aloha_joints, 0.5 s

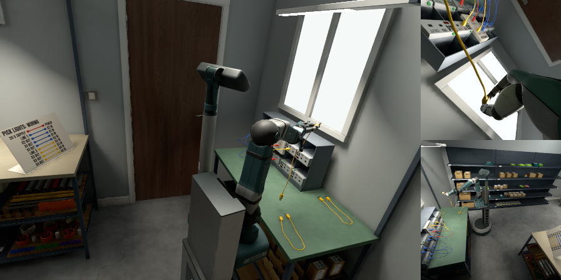R joints -24 -2 116 -30 -96, 617 213 525, 96 -22 15, 23 97 -2, 5, tips 16 31 124, 16 58 125, 7 45 62. Torso joints 637. Base. Camera -455 -565 918, 44 80 -41, 89 -44 10
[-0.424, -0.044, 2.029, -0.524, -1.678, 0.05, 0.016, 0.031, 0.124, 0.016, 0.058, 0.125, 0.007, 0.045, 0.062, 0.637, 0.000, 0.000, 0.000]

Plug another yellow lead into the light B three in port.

[-0.493, 0.058, 1.936, -0.478, -1.675, 0.00, 0.016, 0.039, 0.121, 0.017, 0.049, 0.122, 0.007, 0.045, 0.062, 0.637, 0.000, 0.000, 0.000]
